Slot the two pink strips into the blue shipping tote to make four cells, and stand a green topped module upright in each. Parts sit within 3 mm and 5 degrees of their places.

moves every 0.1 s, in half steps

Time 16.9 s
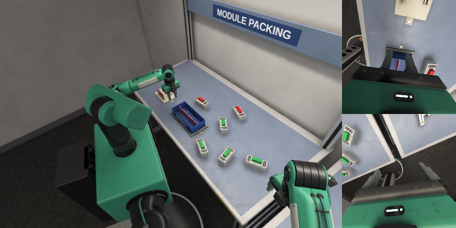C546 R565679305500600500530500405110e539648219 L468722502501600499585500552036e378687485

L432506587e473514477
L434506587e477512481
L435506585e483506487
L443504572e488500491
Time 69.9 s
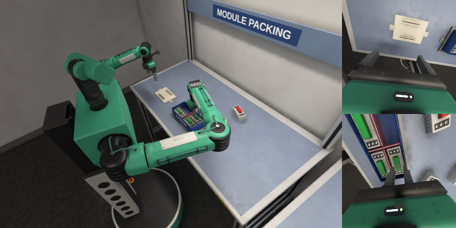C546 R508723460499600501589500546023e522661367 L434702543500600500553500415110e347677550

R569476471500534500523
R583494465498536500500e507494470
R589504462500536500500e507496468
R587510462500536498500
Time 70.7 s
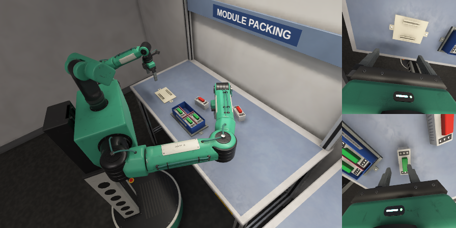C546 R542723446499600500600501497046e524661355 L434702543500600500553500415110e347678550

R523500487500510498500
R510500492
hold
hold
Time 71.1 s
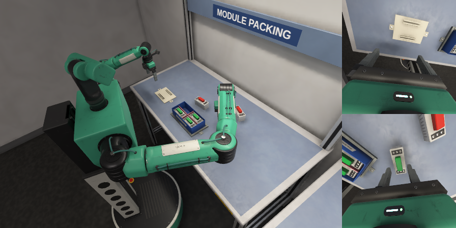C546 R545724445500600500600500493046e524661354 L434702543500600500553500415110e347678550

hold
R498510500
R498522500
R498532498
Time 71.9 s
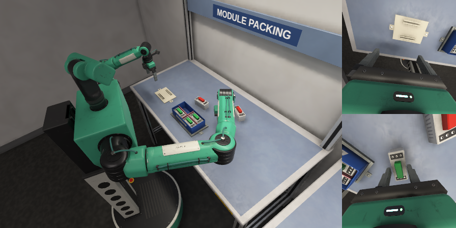C546 R545733445500600500600500493046e524665355 L434702543500600500553500415110e347677550

hold
hold
R500498498500500500460
R500500498500500500460
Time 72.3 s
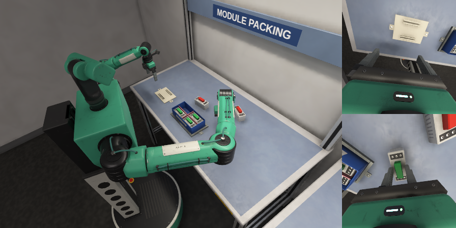C546 R545733445500600500600500493023e524665355 L434702543500600500553500415110e347677550

R498500498500500500466
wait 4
R498498498
R498494498
R498482498
R500464498500498500500
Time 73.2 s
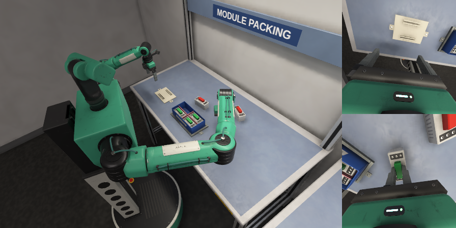C546 R545732445500600500600500493017e524665355 L434702543500600500553500415110e347677550

R500440496500492500500
R498418498502486500500
R488408506502480500500e502452506
R473410517500476500500
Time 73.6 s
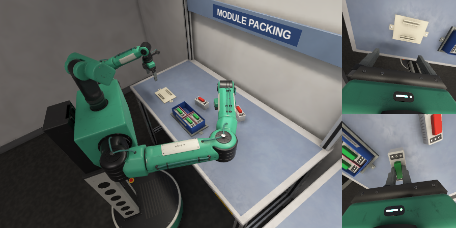C546 R545717446500600501600500503017e524657354 L434702543500600500553500415110e347677550

R447434534500476500500
R426464549500476500500
R412484556500476500500
R410496556500478500500e486494561
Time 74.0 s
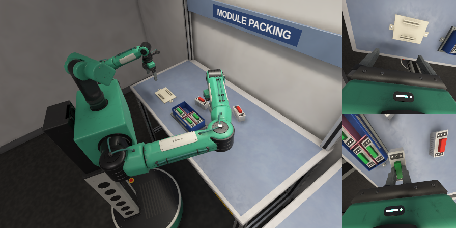C546 R530707456500600500598500522017e523652363 L434702543500600500553500415110e347677550

R412500558500480500500
R412500560500480500500
R410498560500480500500
R412500558502480500500
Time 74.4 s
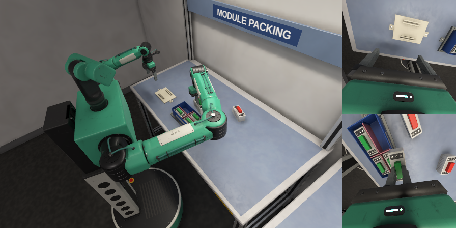C546 R510708470500600499593500537017e518652377 L434702543500600500553500415110e347678550

R414502556502480500500e471498569
R418506551500482500500
R434514543500484500500
R451526530502486500500
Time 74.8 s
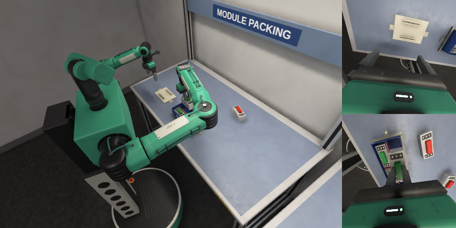C546 R493710482500600500587500550017e512653391 L434702543500600500553500415110e347677550

R475528515
R492522502500498500500
R500510496
hold
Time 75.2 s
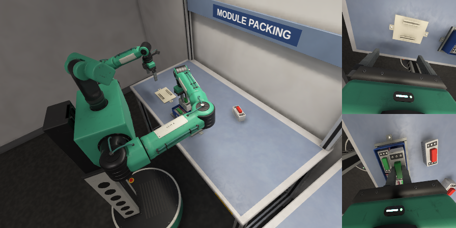C546 R490715484500600500585500553017e511656393 L434702543500600500553500415110e347677550

hold
R498504498500498500500
R500512498
R502514500
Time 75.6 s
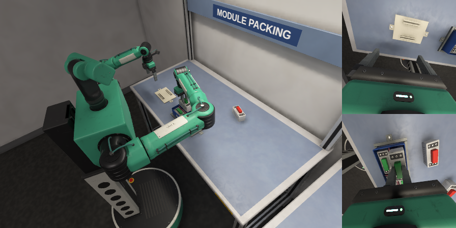C546 R490717484500600500585500553017e511657393 L434702543500600500553500415110e347677550

R504512500
R502520498
R498528496
R496532496
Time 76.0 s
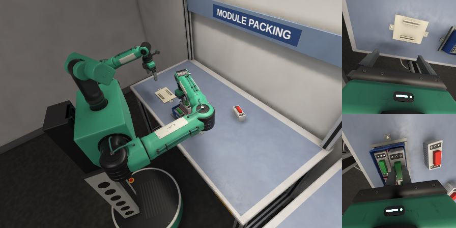C546 R491723484500600500585500553017e510660394 L434702543500600500553500415110e347677550

R498532496
R498530496e496516504
R498526496e496514504
R498520496e496508506
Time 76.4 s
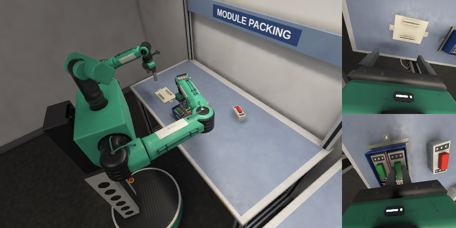C546 R490730484500600500585500553017e510664394 L434702543500600500553500415110e347677550

R498514496
R498504498
hold
hold
R498502496
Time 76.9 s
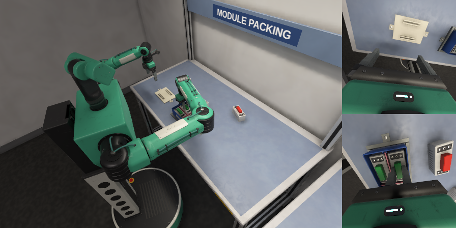C546 R490732484500600500585500553017e510664394 L434702543500600500553500415110e347677550

R500506496
R500504498
R500502498500502500514
R498502498500502500506
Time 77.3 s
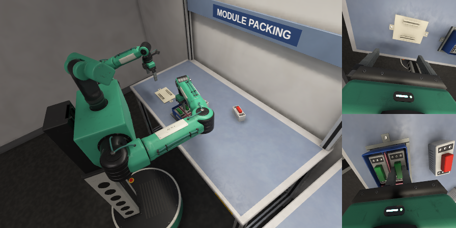C546 R490733484500600500585500553019e510665394 L434702543500600500553500415110e347677550

hold
hold
R498496496
R498484496
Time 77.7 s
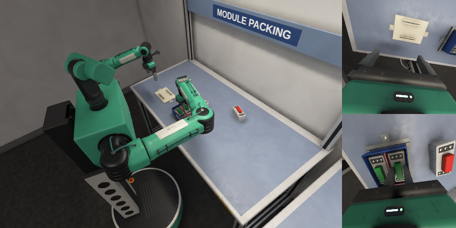C546 R490733484500600500585500553023e510665394 L434702543500600500553500415110e347677550

R500470496
R498450492
R493432486
R487424469
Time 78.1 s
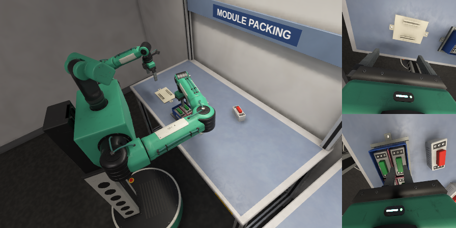C546 R490723483500600500585500553023e511660392 L434702543500600500553500415110e347677550

R478424451500500500540e519456467 Le502496502
R469434435500500500540e520458461
R465444427500500500540
R467450425500500502540
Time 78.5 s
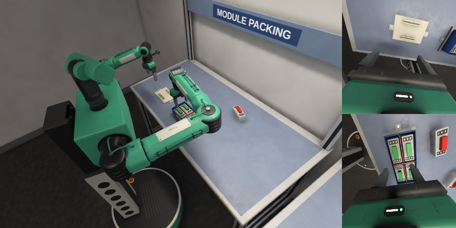C546 R484708470501600501585499553070e516652382 L434702543500600500553500415110e347677550

R467456427498500502540
R471464439
R476472451
R485480465
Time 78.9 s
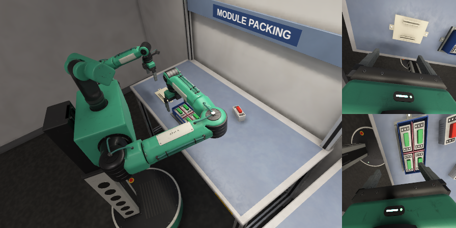C546 R478700457500600500585500553110e519648373 L434702543500600500553500415110e347677550

R491488478
R494494488
hold
hold
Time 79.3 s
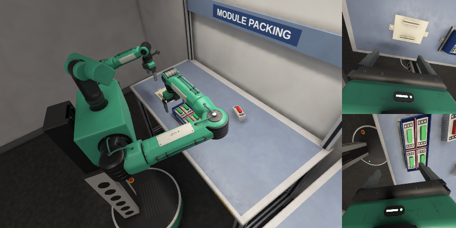C546 R477699454500600500585500553110e520647372 L434702543500600500553500415110e347677550

hold
hold
hold
hold
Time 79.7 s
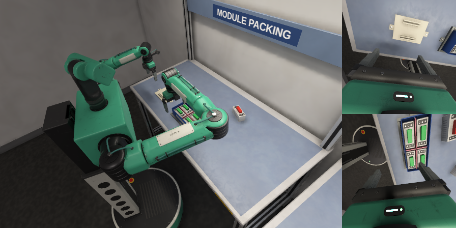C546 R477699454500600500585501553110e520647372 L434702543500600500553500415110e347677550

hold
hold
hold
hold
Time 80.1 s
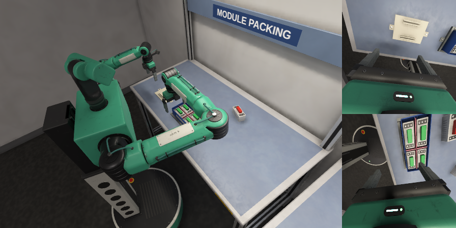C546 R477699454500600500585501553110e520647372 L434702543500600500553500415110e347677550

done
